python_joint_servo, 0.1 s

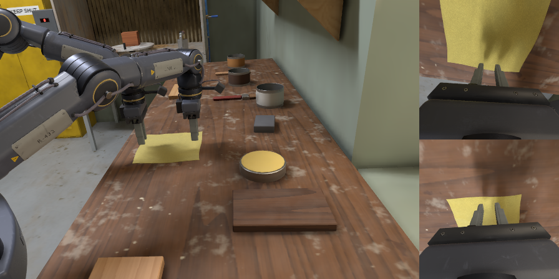R joints -10 72 2 26 -22 86 56, 681 -111 45, -1 0 -100, -68 -73 1, 26. L joints -19 56 8 68 -27 67 -3, 563 8 39, 1 -1 -100, -64 -76 0, 26. Torso joints 505. Camera 167 -779 430, 59 68 -44, 73 -68 -7
right.servo_j([-0.180, 1.260, 0.038, 0.459, -0.382, 1.502, 0.984])
right.gripper.move(0.026)
left.servo_j([-0.323, 0.980, 0.143, 1.179, -0.479, 1.165, -0.060])
left.gripper.move(0.026)
torso.move(0.505)

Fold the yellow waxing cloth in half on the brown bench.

right.servo_j([-0.179, 1.285, 0.036, 0.447, -0.381, 1.480, 0.992])
left.servo_j([-0.310, 0.990, 0.154, 1.178, -0.485, 1.168, -0.112])
